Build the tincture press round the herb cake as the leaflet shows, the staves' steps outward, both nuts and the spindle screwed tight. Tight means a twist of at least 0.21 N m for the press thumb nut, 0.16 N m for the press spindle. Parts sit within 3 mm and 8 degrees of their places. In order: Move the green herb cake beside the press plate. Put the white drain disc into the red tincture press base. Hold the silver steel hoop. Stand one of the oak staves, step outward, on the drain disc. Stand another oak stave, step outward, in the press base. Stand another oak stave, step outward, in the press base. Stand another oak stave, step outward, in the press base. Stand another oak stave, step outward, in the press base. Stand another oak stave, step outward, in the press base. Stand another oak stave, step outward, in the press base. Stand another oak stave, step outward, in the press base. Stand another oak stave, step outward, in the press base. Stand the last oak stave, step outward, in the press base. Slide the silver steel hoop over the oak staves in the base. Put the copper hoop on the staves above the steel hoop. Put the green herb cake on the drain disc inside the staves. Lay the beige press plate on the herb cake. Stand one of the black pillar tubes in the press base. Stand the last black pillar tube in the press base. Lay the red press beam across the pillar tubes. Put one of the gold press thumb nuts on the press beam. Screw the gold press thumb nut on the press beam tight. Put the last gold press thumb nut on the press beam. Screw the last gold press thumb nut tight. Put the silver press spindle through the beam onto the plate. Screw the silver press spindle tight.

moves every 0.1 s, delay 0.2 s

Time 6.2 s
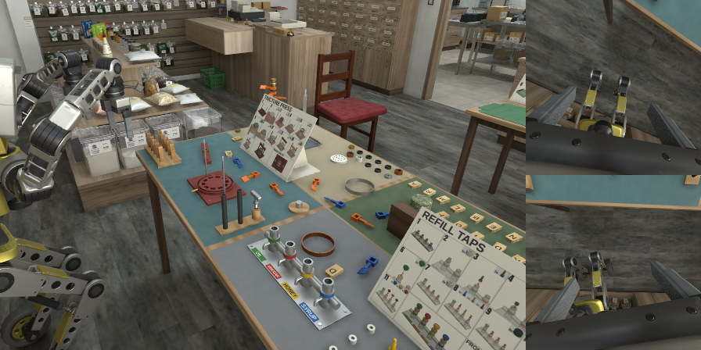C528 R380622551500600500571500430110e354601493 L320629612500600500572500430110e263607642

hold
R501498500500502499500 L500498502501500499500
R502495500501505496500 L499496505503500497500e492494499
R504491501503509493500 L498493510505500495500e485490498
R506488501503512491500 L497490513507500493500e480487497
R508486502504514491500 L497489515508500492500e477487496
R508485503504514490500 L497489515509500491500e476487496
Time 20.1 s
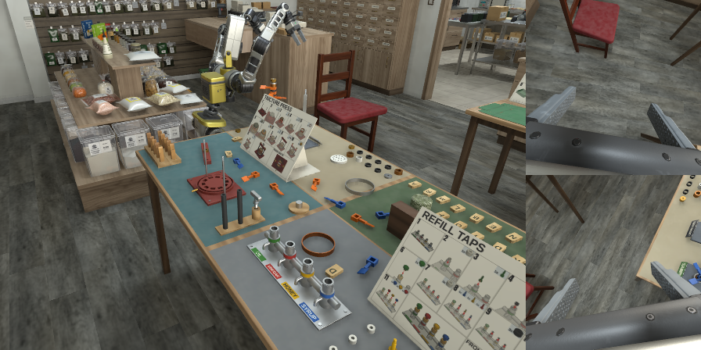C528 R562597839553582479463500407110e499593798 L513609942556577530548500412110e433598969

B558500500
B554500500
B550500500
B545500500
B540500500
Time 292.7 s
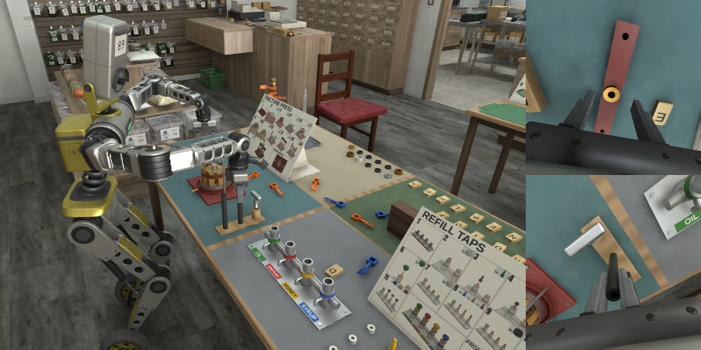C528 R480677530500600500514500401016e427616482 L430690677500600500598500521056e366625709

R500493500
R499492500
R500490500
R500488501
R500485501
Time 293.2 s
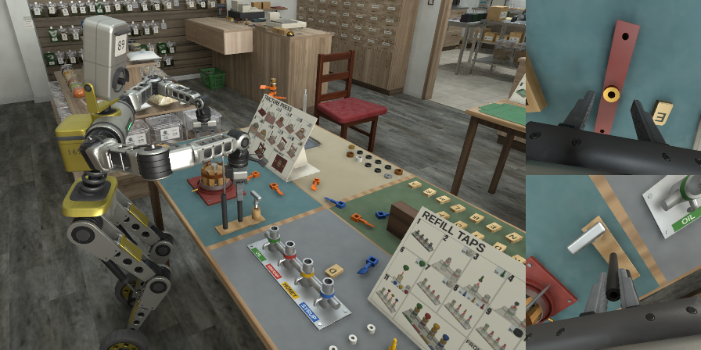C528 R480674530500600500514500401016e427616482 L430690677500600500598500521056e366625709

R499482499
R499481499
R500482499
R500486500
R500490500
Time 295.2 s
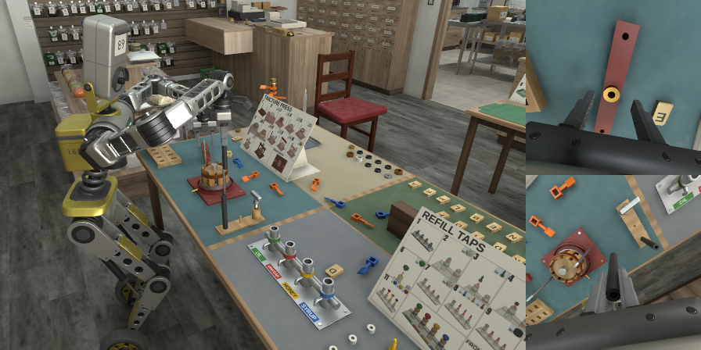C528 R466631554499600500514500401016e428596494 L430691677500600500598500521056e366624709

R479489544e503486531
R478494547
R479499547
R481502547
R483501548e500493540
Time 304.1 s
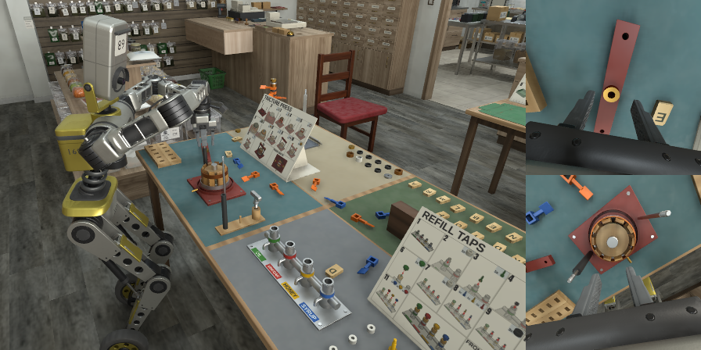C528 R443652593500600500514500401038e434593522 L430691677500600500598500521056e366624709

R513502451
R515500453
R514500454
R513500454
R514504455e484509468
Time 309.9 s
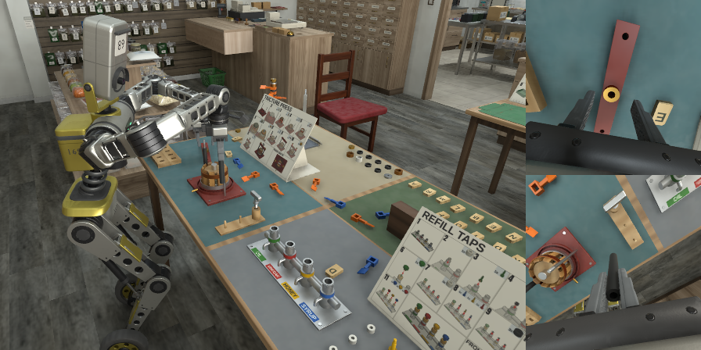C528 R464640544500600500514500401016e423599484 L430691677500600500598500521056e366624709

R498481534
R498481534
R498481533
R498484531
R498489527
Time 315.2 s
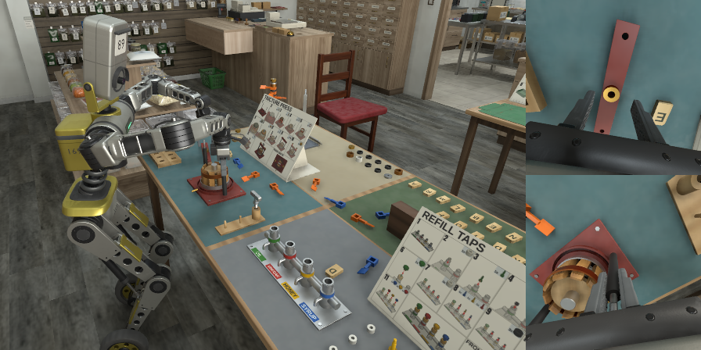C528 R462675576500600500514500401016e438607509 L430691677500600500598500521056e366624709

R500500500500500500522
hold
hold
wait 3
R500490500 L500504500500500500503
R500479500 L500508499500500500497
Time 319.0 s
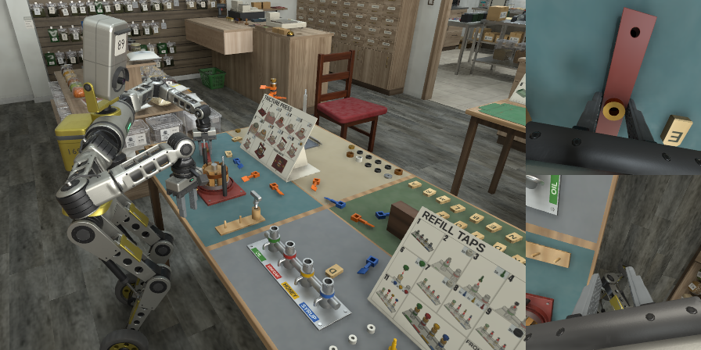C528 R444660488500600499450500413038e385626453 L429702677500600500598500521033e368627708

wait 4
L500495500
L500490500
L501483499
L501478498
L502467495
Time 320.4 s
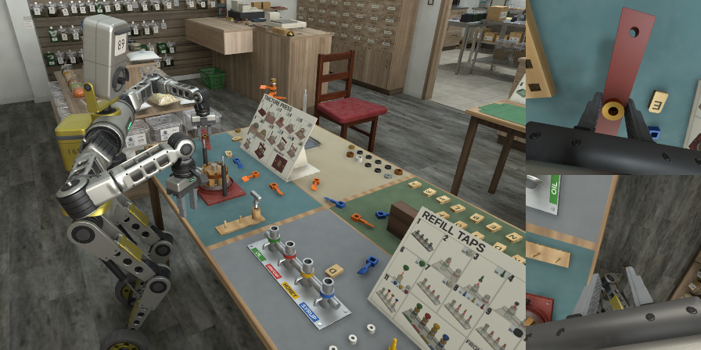C528 R444660488500600499451500413038e385626453 L430680674500600500597500523034e367623709

L504456473500496500500
L505457471500495500500
L506463468500495500500
L506470464500495500500
L509480459500496500500e529479481
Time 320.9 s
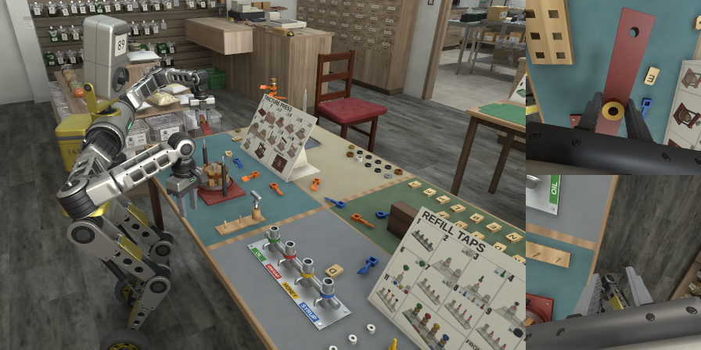C528 R444660488500600499451499413038e385626453 L432656661500600500595500531034e375614705

L512488455500496500500
L512493451500495500500
L512494450500495500500
L512495450500496500500e531485468
L513496450499496499500
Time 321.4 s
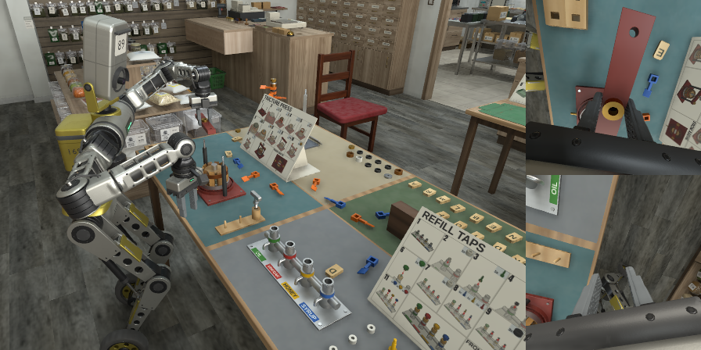C528 R444660488500600499451499413038e385626453 L438649637500600501592500540034e391604694

L512496451499496499500
L512497453499496500500
L513499460500497500500
L513501466500497499500
L512503468500497499500e514496471
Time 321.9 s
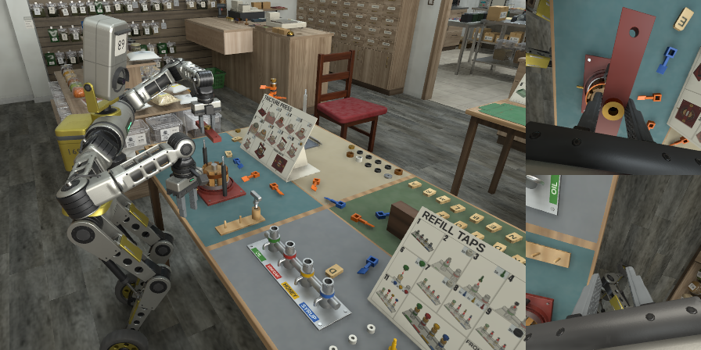C528 R444660488500600499451499413038e385626453 L444647612499600500589500547034e407598676

L511504469
L510504475500498500500
R499500500 L507504483
L504505493
L501506498
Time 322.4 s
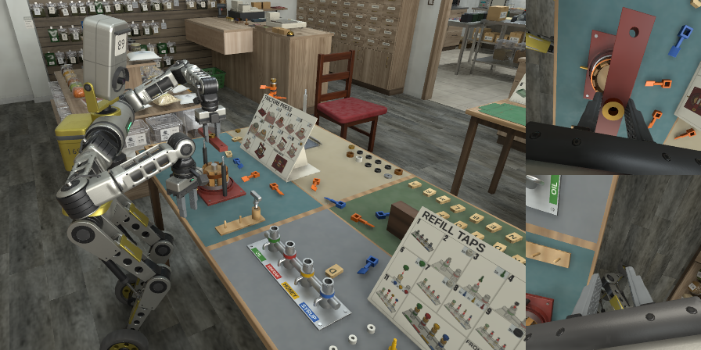C528 R444660488500600499451500413038e385626453 L450649596500600501586500550034e415597660

L499505501
L499504501
hold
L499500500
hold
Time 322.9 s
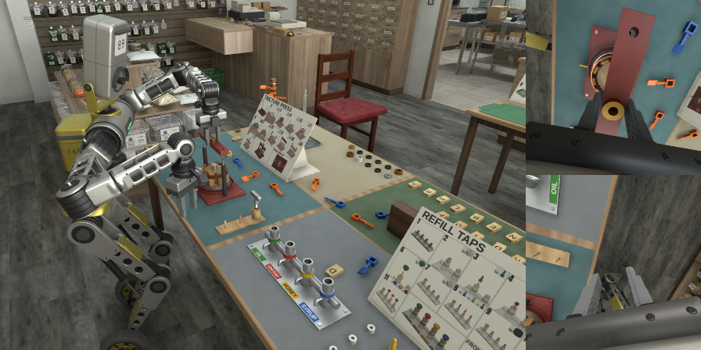C528 R444660488500600499451500413038e384626453 L451653596500600500586500550034e416598659

hold
L500500500
L500502500
L500503501500499500500
L500503501
hold
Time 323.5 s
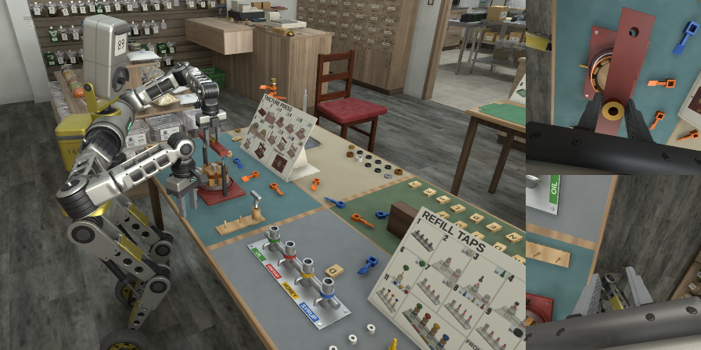C528 R444660488500600499451500413038e384626453 L451653596500600500586500550034e416599659

hold
hold
L499499499
L499500499
L499501499
L499502500
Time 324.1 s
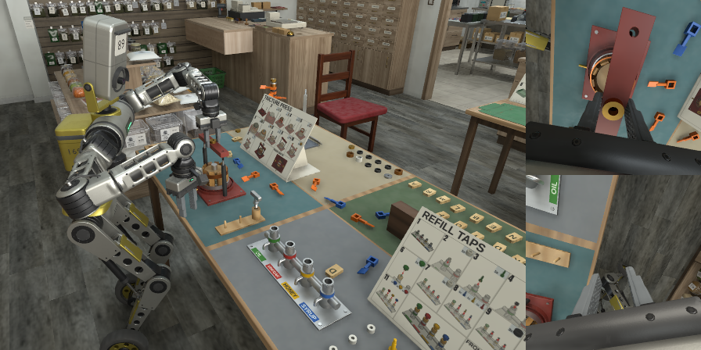C528 R444660488500600499451500413038e384626453 L451654596500600500586500551034e416599659

L499502500
L500502500
L500502500
L499502500
hold
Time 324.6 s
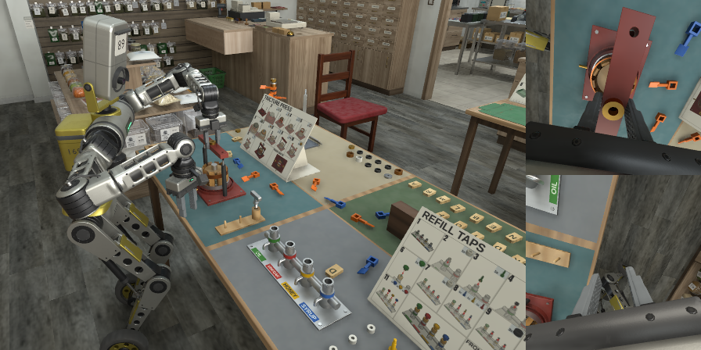C528 R444660488500600499451500413038e384626453 L450656595500600500586500551034e417600659

hold
hold
L500501500
L500504499
L500507499
L499508499
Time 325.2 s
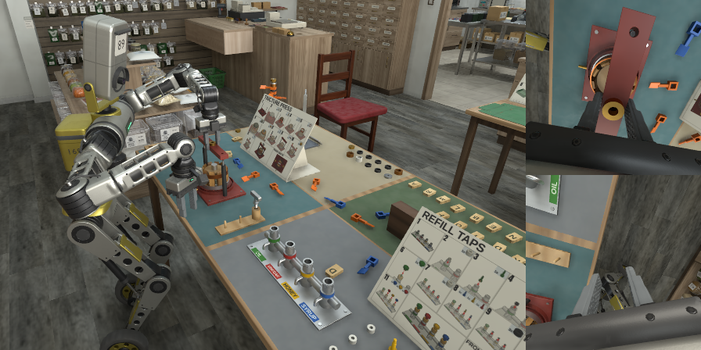C528 R444660488500600499451500413038e384626453 L450657596500600500586500551034e417600659

L499509500
L499509500
L499509500
L499510500
L499505500
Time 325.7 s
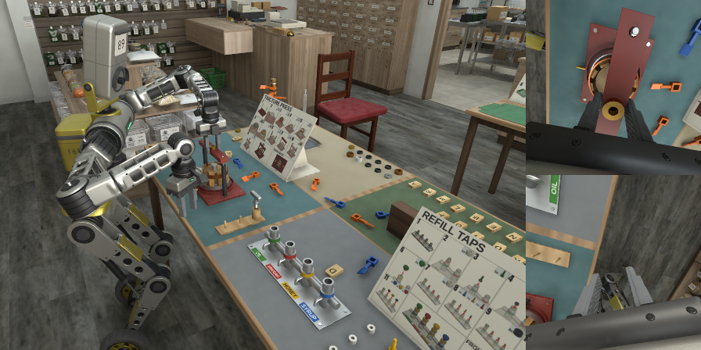C528 R444660488500600499451500413038e384626453 L450661595501600500586499551034e417602660

L499502500
hold
hold
hold
L499500500499499500522
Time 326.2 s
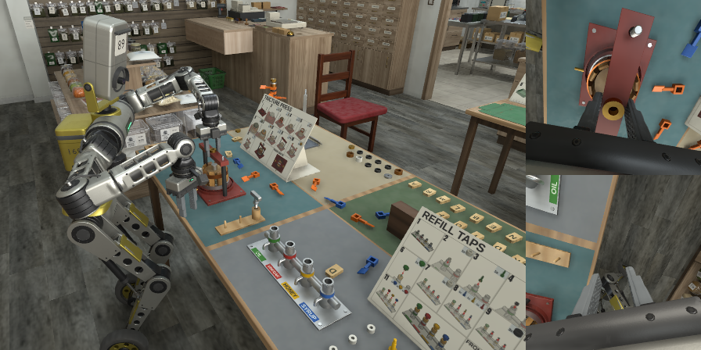C528 R444660488500600499451500413038e384626453 L450664596500600501586500551034e418604660

hold
L500500500
hold
hold
hold
L501494500
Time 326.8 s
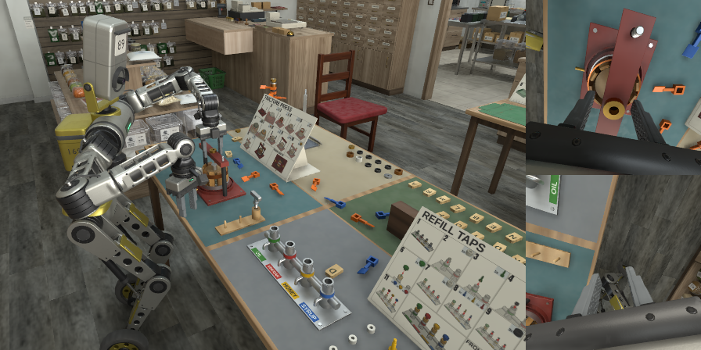C528 R444660488500600499451500413038e384626453 L450664596500600500586500551056e418604660

L501488500
L501480501
L501476503500499500497
L501476507500492500507e492485503
L500479512500485500497
L500482517500483500500
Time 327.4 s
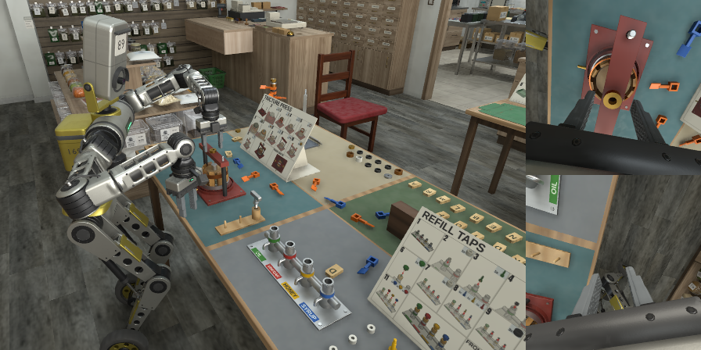C528 R444660488500600499451500413038e384626453 L450657596500600500586500552053e417601660

L499485521500482500500
L498491527500482500500
L496496532501482500500
L495500536501482500500
L494500537500482500500
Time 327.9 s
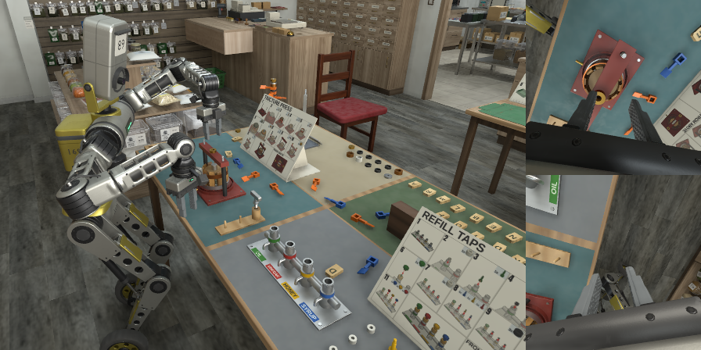C528 R444660488500600500451500413038e385626453 L450648606500600500566500575050e411595667

L494501538500483500500
L494501539500483500500
L494501538500482500500
L494501538500482501500e478502522
L495500537500482501500
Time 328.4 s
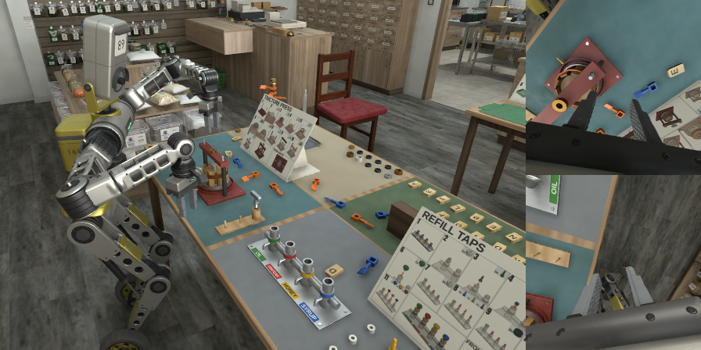C528 R444660488500600500451500413038e384626453 L447648626501600500539500592050e401597682

L495499536500482500500
L493499535501483500500
L492500535501483500500
L493503534500482500500
L495506533500482500500
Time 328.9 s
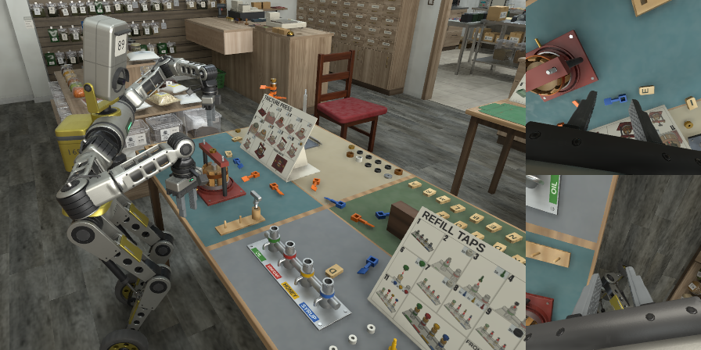C528 R444660488500600500451500413038e385627453 L444648645500600500506500600050e389599693

L496509533501482500500
L496510533501482500500e483507511
L495509532500483500500
L495508531500483500500
L495508532500482500500
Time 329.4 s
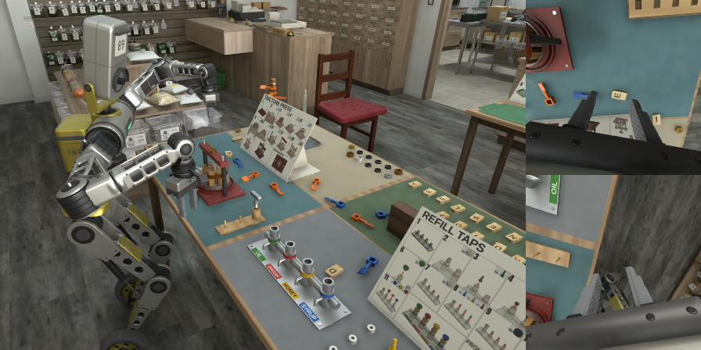C528 R444660488500600500451500413038e385627453 L440652663500600500473500596050e379604700

L496508533500482500500
L496509533500482500500
L496510532500482500500
L496509531501483500500
L497508530501483501500
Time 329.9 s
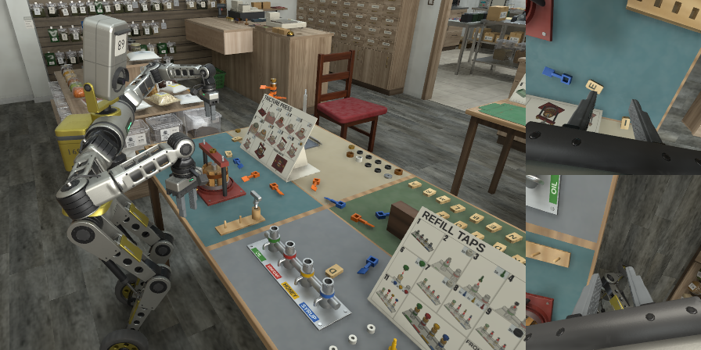C528 R444660488500600499451500413038e384627453 L438656680500600500444501583050e371610705

L497506524500486500500
L498504517500490500500
L499502509
hold
hold
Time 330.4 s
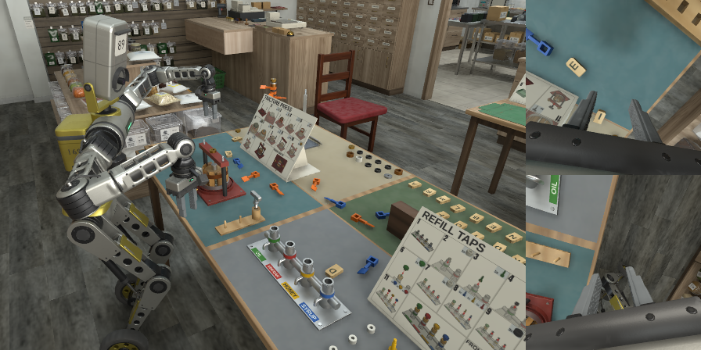C528 R444660488500600499451500413038e385627453 L436660694500600500424500565050e366614707

hold
L500500500
B500500499
R499500499 L499500501 B500500498
R499500498 L498500501500499500500 B500500496
R499500498 L498499501 B500500495
R499500498500501500500 L498499502 B500500494
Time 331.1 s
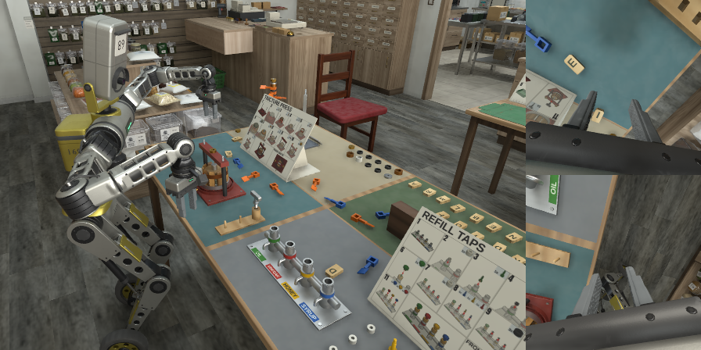C528 R444660487500600499450500413038e384627453 L436660694500600500423500564050e366614707

R498500499 L496500503500499500500 B500500494
R498500499 L495500504 B500500493
R498500499 L495500504500499500500 B500500492
R498500498 L494500504500499500500 B500500490
R498500498500501500500 L493500505500498500500 B500500489
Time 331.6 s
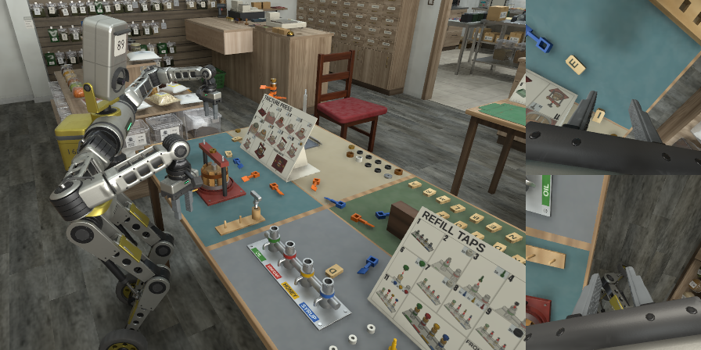C528 R441660484500600499448500415038e380627452 L437660694500600500423500564050e367615708

R498500498 L493500506500498500500 B500500488
L492500507500498500500 B500500488
R499500499 L490500507500498500500 B500500487
R499499499 L490500508500497500500 B500500486
R499500499500501500500 L489500508500497500500 B500500485
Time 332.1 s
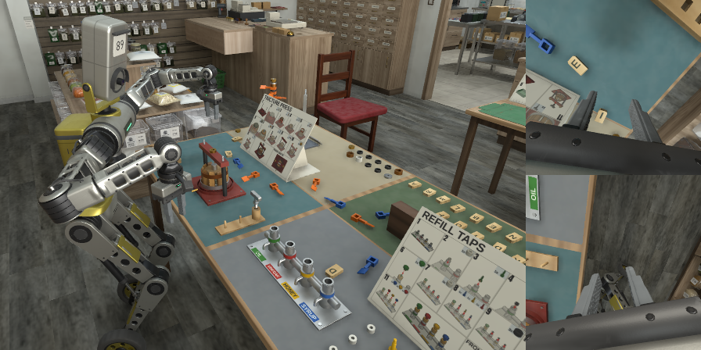C528 R436660480500600499443500418038e374628451 L438660693500600500424500565050e368617708

R499500499 L489500509500497500500 B500500485
R498500499 L488500509500497500500 B500500484
L488500510500497500500 B500500484
R499500499 L488500510500497500500 B500500483
L487500510500497500500 B500500483
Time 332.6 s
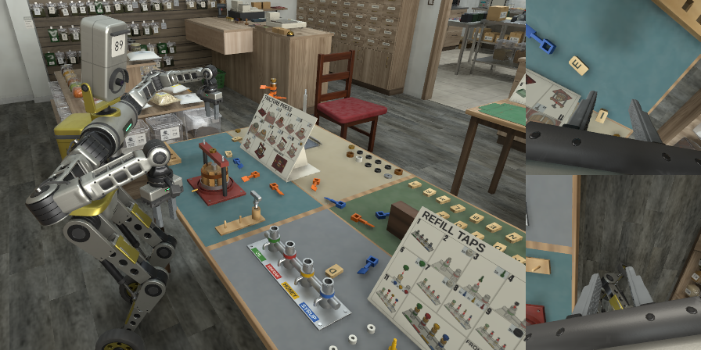C528 R430660475500600499438500421038e366629449 L438660693500600500424500565050e370621708

R499500499 L486500510500497500500 B500500482
L486500511500496501500 B500500482
L486500512500496501500 B500500482
L486500512500496500500 B500500482
R499500500 L485500511500497500500 B500500481
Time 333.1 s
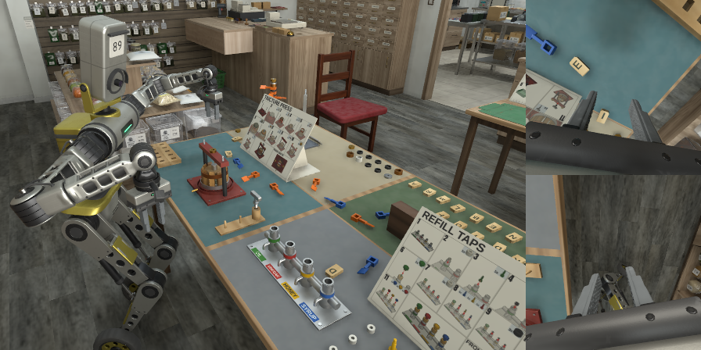C528 R422660469500600500433500425038e358629448 L439660692500600500425500566050e371625708

R499500499500501500500 L485500511500497500500 B500500481
L486500512500496500500 B500500482
R500500500 L485501512500496500500 B500500482
L485501511500496500500 B500500482
L485500511500496500500e486505501 B500500482
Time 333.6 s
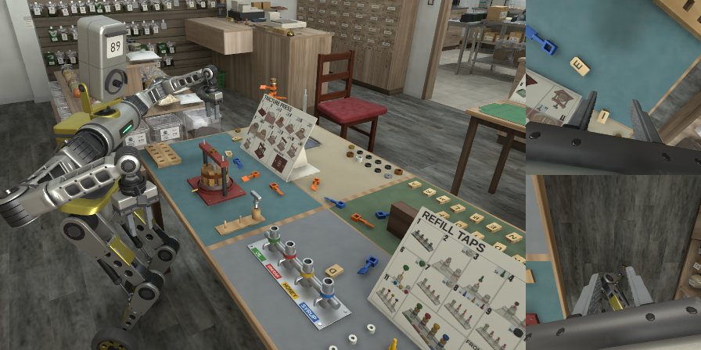C528 R414660464500600500428500431038e348629448 L439660692500600500425500566050e373631707

R501500500 L486500512500496501500 B500500483
L485500512501497501500e485501501 B500500483
R501500501500499500500 L486500511501497500500 B500500483
L486500510500497500500e484500501 B500500484
R501501501 L487500511500496500500 B500500485
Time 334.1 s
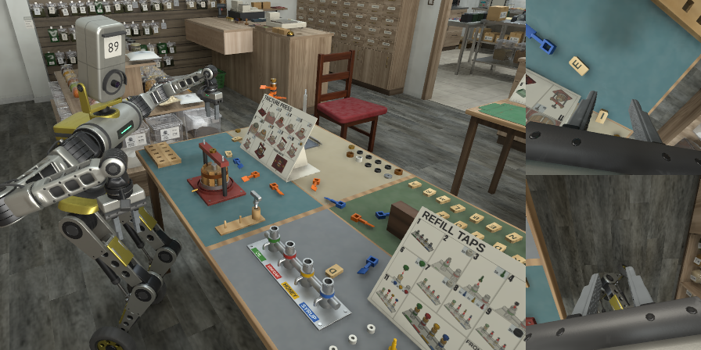C528 R407660460500600500423500436038e340629448 L439660693500600500424500565050e374634706

R502500501 L487500511500496500500 B500500486
L488500510500497500500e486501500 B500500486
R501500500 L488500509500497500500 B500500487
R501500500 L489500508500497500500 B500500487
R502500500 L489500508 B500500488
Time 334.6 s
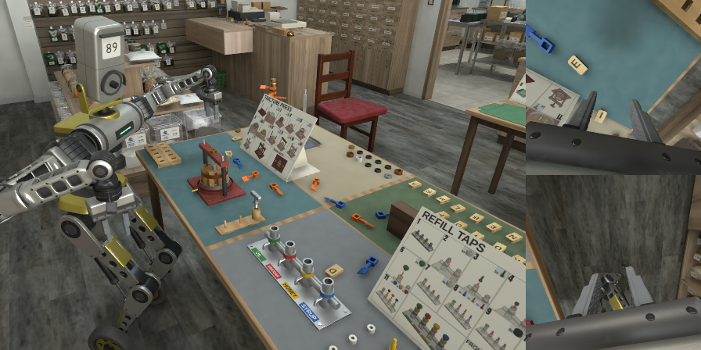C528 R401660457500600500421500439038e333628449 L438660693500600500424500565050e373635705

R502500501500499500500 L490500508500498500500e489499500 B500500489
R502500501 L490500508500497500500 B500500491
R502500501 L491500507 B500500492
R502500501 L492500506500498500500 B500500493
R502500501 L493500505 B500500493
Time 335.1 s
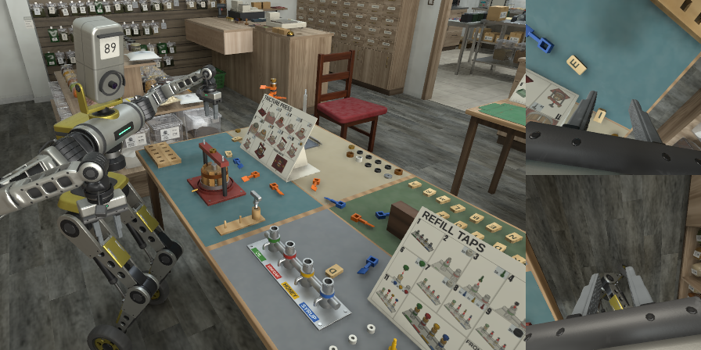C528 R397660455500600500419500442038e328628449 L437660694500600500423500564050e372635703

R502500501500499500500 L494500505500498501500 B500500494
L495500504 B500500496
R502500501 L495500504500499500500 B500500497
R503500501 L496500503
L497500502500499500500
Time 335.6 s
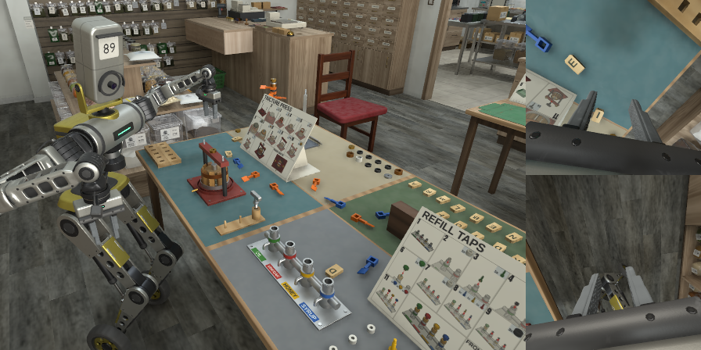C528 R395660455500600500418500443038e326627450 L436660694500600500423500564050e372636703

R502500500500499500500 L498500502
hold
R501500501
L500500500
hold
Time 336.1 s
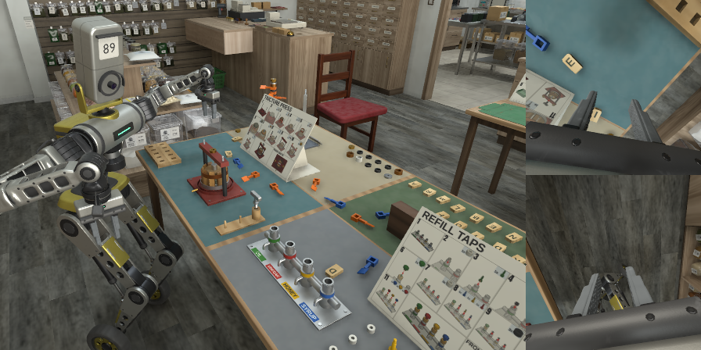C528 R395660455500600500418500443038e327627449 L435660695500600500422500563050e370636702

hold
L502501504500496500500e499496500
L505503509500491499500e496491501
L507505515500487499500
L508506517500484499500e498489501
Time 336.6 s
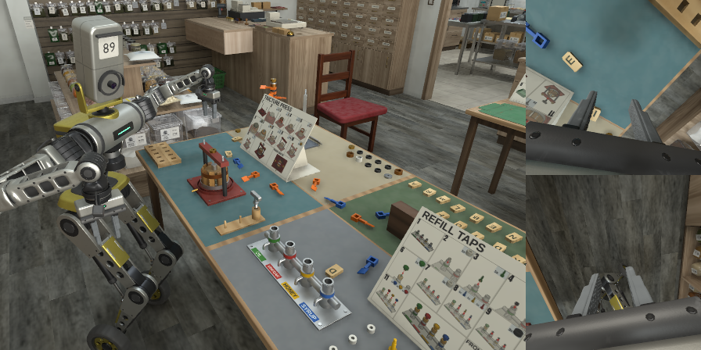C528 R396660455500600500418500443038e327626449 L436660697500600500420500560050e370636702

L510506519500482498500
L510507519500482498500e500487501
L510506519500483498500e501487500
L509505519500482498503
L509506519500482498500
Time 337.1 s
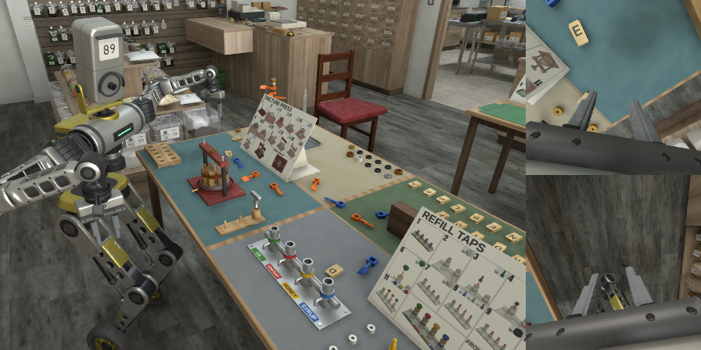C528 R396660455500600500418500443038e327627449 L440664706503600500406502534050e370630703

L510507520500482498500
L510507519500482498496
L509506518500483499500
L508505519500483499500
L508505520500482498500
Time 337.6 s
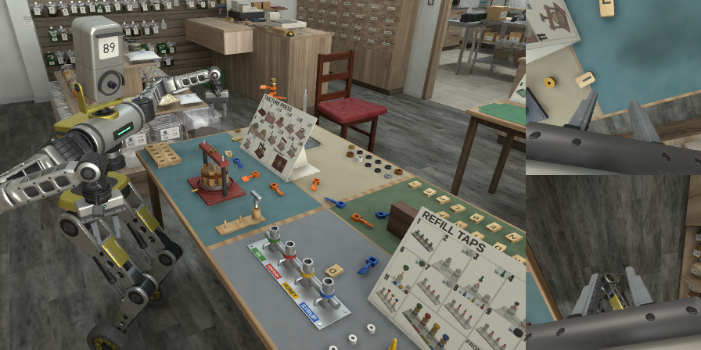C528 R396660455500600500418500443038e327627449 L445667716506600501400506501049e372628703

L509505519500482498500
L509505519500482498500
L511508521501482498500
L512511523501483499500
L514514523501483499500
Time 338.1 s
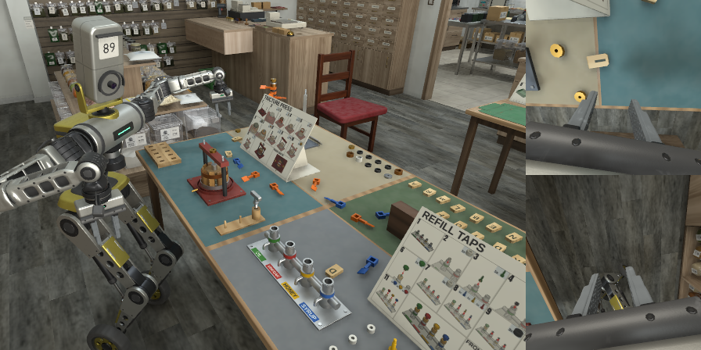C528 R396660455500600500418500443038e327627449 L450670727508600503406508468049e377627703

L515515522501482498500
L515516521502482498500
L515517521502482498500
L516519522502483498500
L516519522502483498500
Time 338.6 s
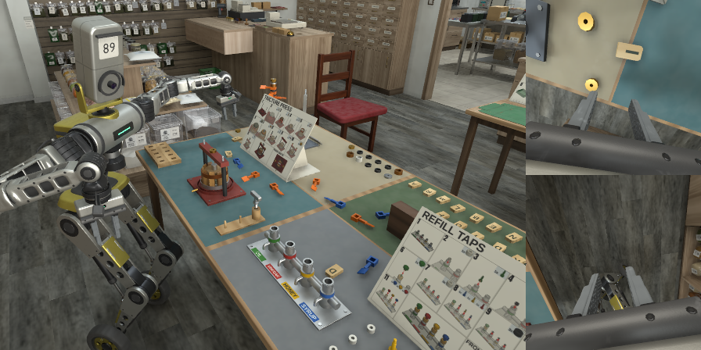C528 R396660455500600500418500443038e327627449 L457678738509599507421511440049e387627702

L515519521502482498500
L513518518502483498500
L509518513501487499500
L505517507501491500500
L502515502501494500500
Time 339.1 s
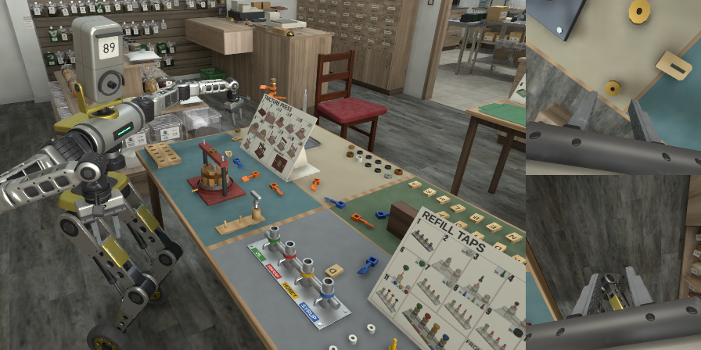C528 R396660455500600500418500443038e327627449 L465688749509599512444515419049e402629698

L500511500500496500500
L499506500
hold
hold
hold
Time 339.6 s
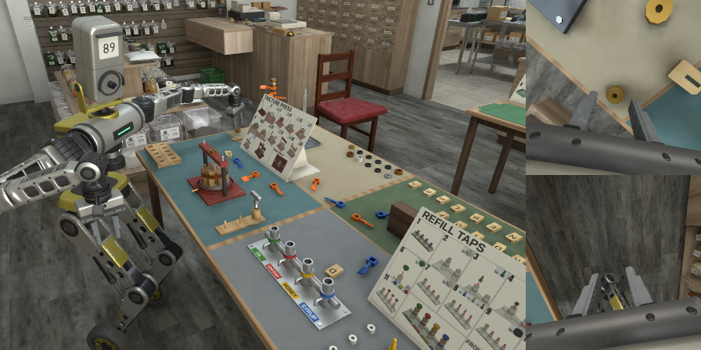C528 R396660455500600500418500443038e327627449 L465694750507599513451515414049e407631696

L500503501500500500503
L501507501500500500495
L501510501
L501511500500500500494
L500510500
L499508500
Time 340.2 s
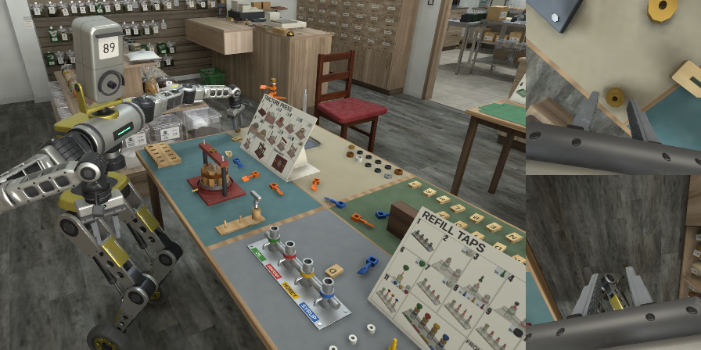C528 R396660455500600500418500443038e327627449 L466697750507599513451515414041e408631695

L500506500
L500505500500500500497
L500504500
L500503500
hold
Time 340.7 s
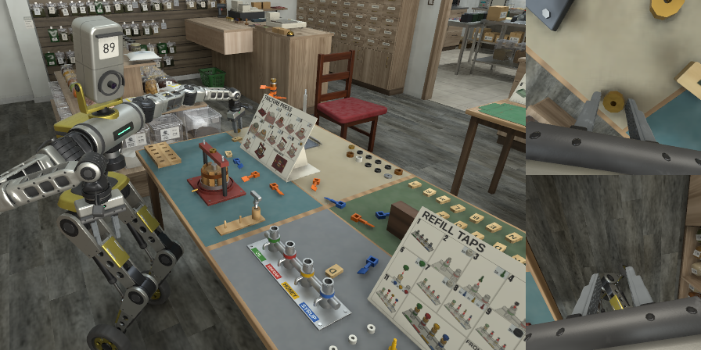C528 R396660455500600500418500443038e327627449 L466701750507599513451515414038e409633695

hold
hold
L500500500500500500461
hold
hold
hold
